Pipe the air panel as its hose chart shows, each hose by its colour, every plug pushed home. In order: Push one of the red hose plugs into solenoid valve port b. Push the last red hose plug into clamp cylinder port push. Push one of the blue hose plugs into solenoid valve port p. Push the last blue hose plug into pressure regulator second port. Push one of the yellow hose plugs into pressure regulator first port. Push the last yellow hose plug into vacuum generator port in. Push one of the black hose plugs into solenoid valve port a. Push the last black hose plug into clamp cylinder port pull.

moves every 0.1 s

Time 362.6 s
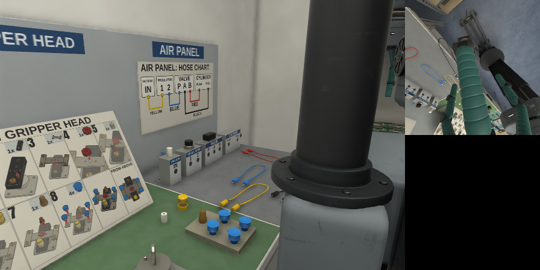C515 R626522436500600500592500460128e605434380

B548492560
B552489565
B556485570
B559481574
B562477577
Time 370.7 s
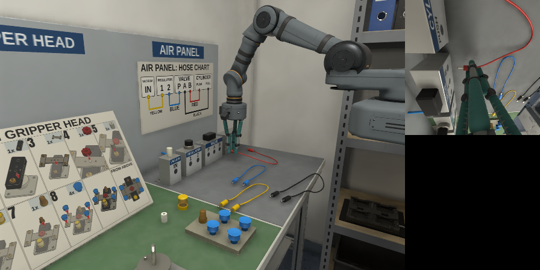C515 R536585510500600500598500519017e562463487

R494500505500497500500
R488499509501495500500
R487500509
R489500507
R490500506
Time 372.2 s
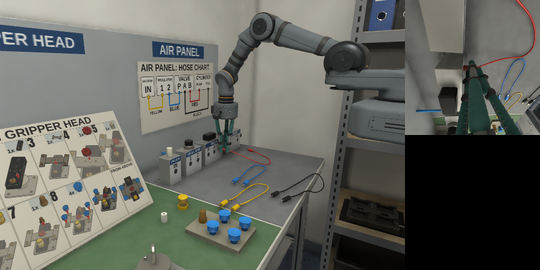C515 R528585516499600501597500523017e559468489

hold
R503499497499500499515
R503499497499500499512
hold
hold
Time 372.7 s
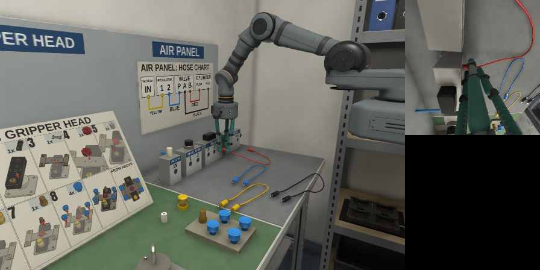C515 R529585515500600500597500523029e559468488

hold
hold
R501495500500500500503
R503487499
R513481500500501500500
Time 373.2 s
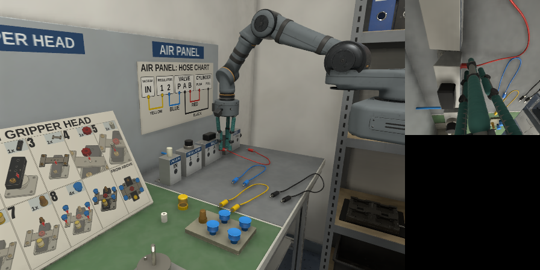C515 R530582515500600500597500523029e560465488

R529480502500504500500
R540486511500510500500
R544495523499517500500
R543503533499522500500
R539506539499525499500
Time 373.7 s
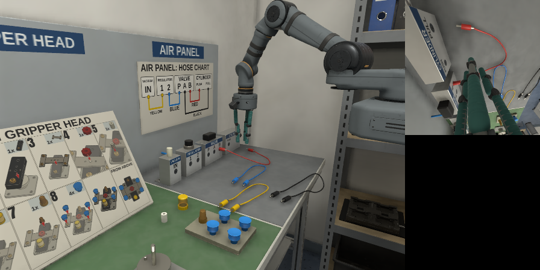C515 R549577523499600500600501500032e573457494

R536506541500526499500
R534505541500524499500
R530503535500518500500
R522503526501511500500
R512502515501506500500
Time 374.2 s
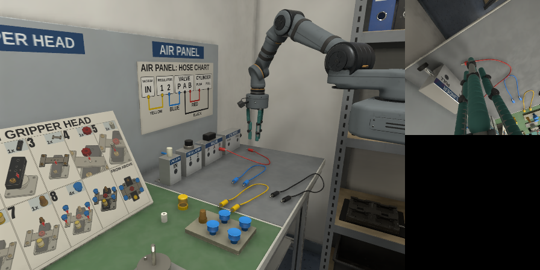C515 R567579543500600500593500463032e585461507

R504501505
hold
hold
R494511495500494500505
R488523491500489500500
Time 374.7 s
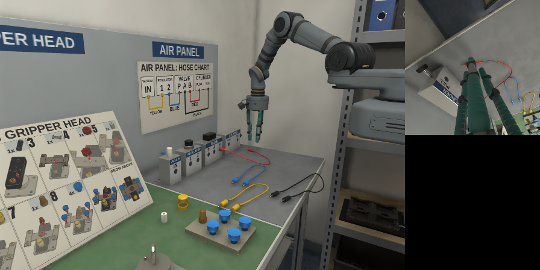C515 R566583542500600500594500467037e585463508

R487528491500489500500
R492527494501493500497
R497522497501497500500
R500515500
R501507502
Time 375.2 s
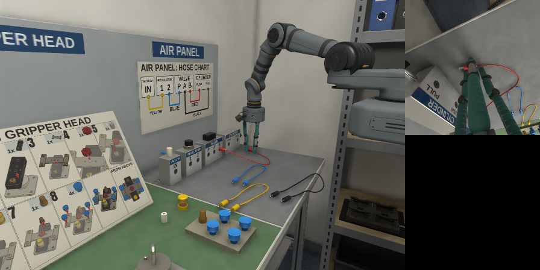C515 R563594540500600500597500476034e580472510

R502503502500500500466
hold
hold
hold
hold
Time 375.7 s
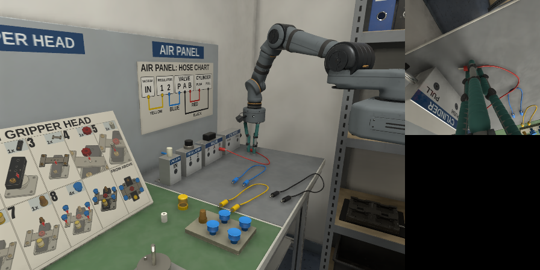C515 R564594541500600500597500476018e580473510

hold
hold
hold
R500499500
R500493500
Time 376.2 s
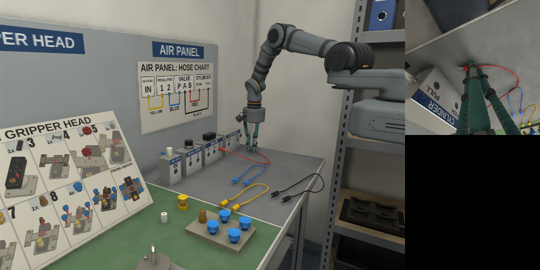C515 R563594541500600500597500476017e580473510

R500485500500499500500
R499474498499494500500
R496467495500488500500
R488472484500482500500
R479483473499477500500
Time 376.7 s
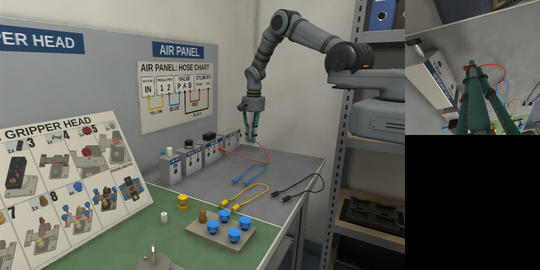C515 R561581538499600501600501492017e581462505

R473498471499477499500
R473509477500481499500
R479514486500489500500
R486512494
R493506498
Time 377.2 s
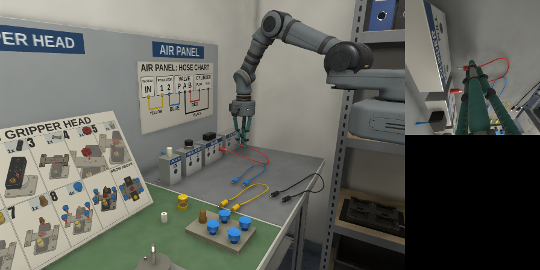C515 R549584528500600500598499519017e572464499

hold
hold
R500500500
R499500501
R494500505500498500500
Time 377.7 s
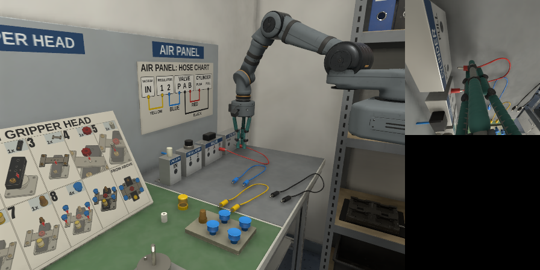C515 R548585528500600500598500519017e571465499

R488500509500496500500
R487500509
R490500507
R490500507
R489500507
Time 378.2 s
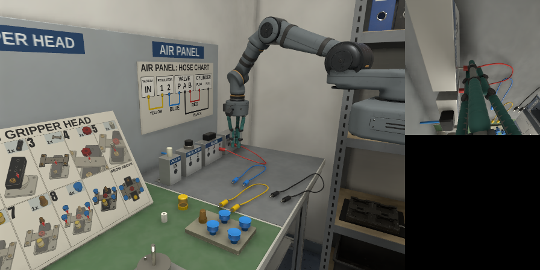C515 R542585532501600500598500522017e569469501

R486500510
R484499511
R487499510
R491499507
R497499503
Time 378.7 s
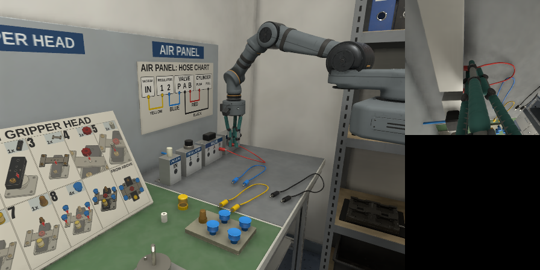C515 R540585533502600499598499522017e568473502

R502499500
R503499499
hold
R503498498
hold
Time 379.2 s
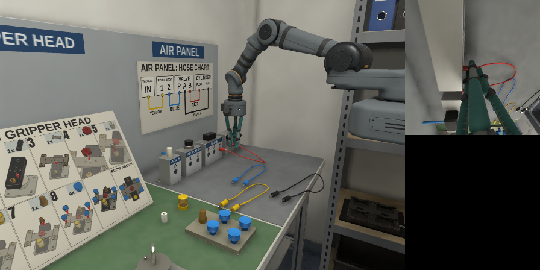C515 R540585534500600501597500522017e569470501

hold
R503499498500500500515
R503499498500500500512
hold
hold
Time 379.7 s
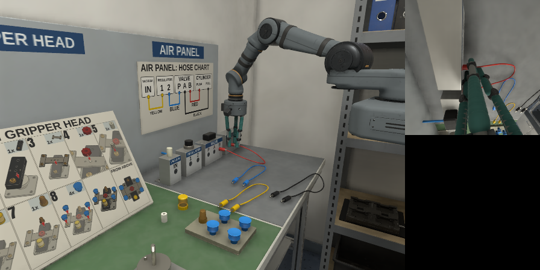C515 R541585533499600501597500523028e569470501

R503499500499500499504
R504491499
R506483496
R509479483500497500500
R510481468500493500500
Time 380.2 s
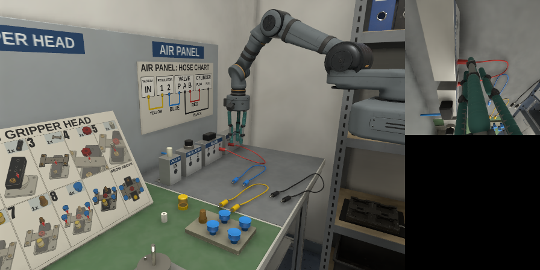C515 R543579530500600500597500524033e570463498

R506489456500484500500
R500498449500475499500
R493503447500468499500
R489503448499463499500
R488503448499460499500
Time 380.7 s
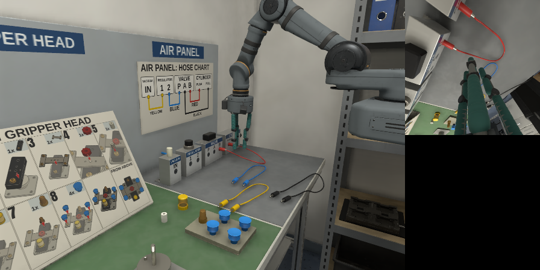C515 R541577501500600500569500572033e566453483

R489503448499460499500
R488503448500461500500
R487504448500462500500
R487504449499466500500
R488503453499472499500
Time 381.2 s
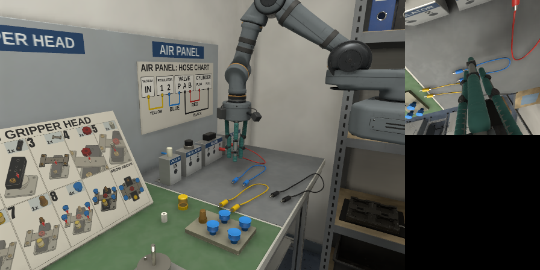C515 R533579474500600501507500600033e556451466

R491502464499481499500
R493501475499489500500
R497500488
R499500496500499500500
hold
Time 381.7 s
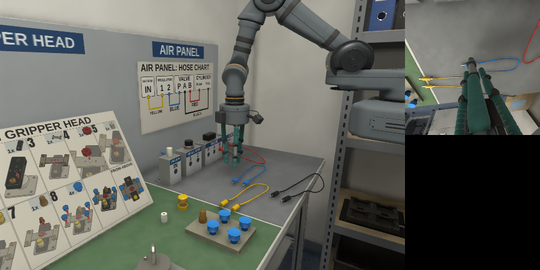C515 R531579464500600500492500600033e553451457

hold
R507511497499501500500
R513523493499502500500
R512528493
R506526495
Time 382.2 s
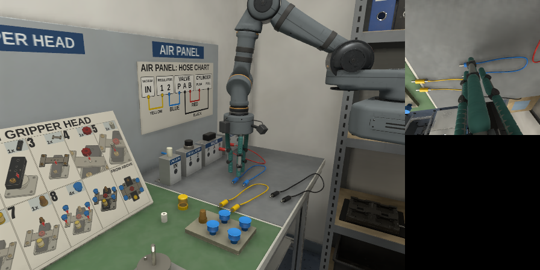C515 R535589462500600500494500600033e549457458

R503521497500501500500
R502514499
R501507500
R500503501500500501467
R499501500
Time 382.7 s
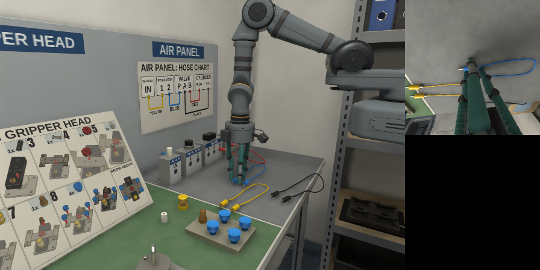C515 R535594462500600500495500600032e546462459

hold
hold
hold
hold
hold
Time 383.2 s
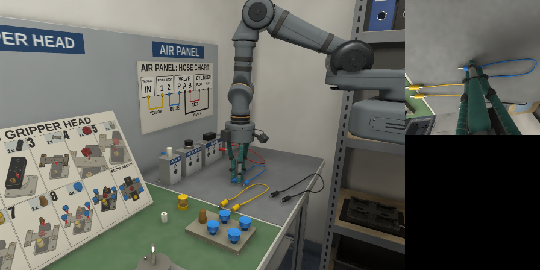C515 R535594462500600500495500600018e546462459

hold
R500499500
R500492500
R500484501500501500500
R500476503500510499500
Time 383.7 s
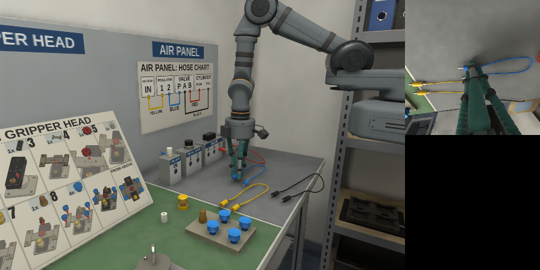C515 R535590462499600500497500600017e548459458

R498471506500520499500
R495474515500531500500
R492481523500540500500
R490489529500543500500
R490496530500543499500
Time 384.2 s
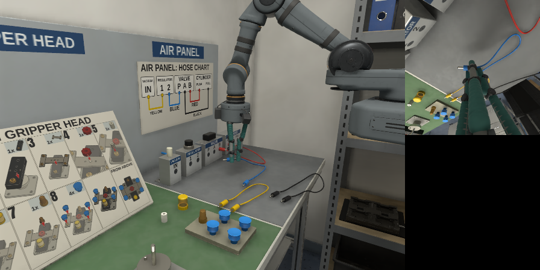C515 R532579473500600499559500581017e554451462

R490501531501544500500
R489504531501543500500
R487508531501539501500
R486511530501533500500
R488512523501521500500
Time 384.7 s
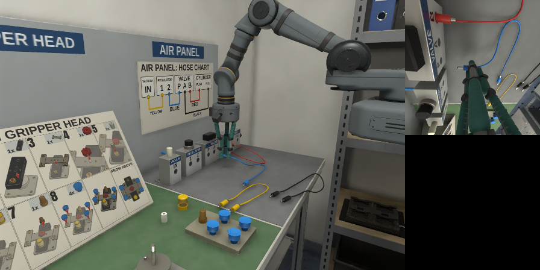C515 R525583489501600500597499523017e554459471

R491510515501509501500
R496506507
R499502502
hold
hold
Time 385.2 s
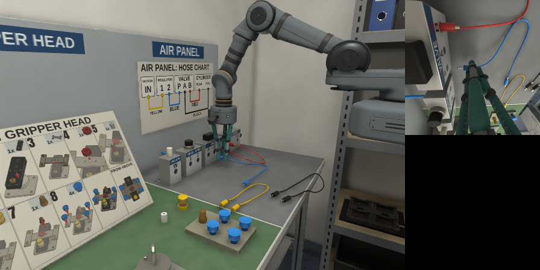C515 R524585492500600500598500519017e553462474

R493499505500497500500
R486498509500495500500
R486499509
R489500507
R490500507
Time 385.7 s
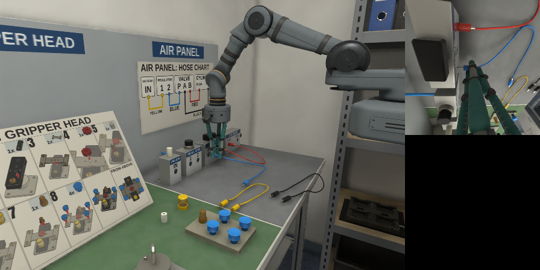C515 R519584495500600500597500523017e551466475

R490501507
R486500510
R484500511
R486500510
R488500508
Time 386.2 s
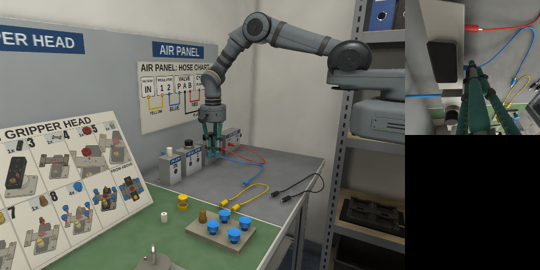C515 R516585497502600499597498523017e550470477

R496500503
R502500499
R503499498
hold
R503499498499500499500
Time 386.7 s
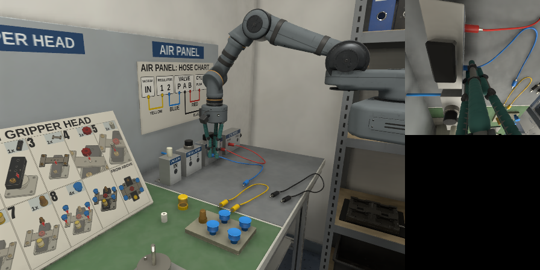C515 R516585497500600501597500523017e551468476

hold
R503499498
R503499498500500500515
R503499498500500500512
hold
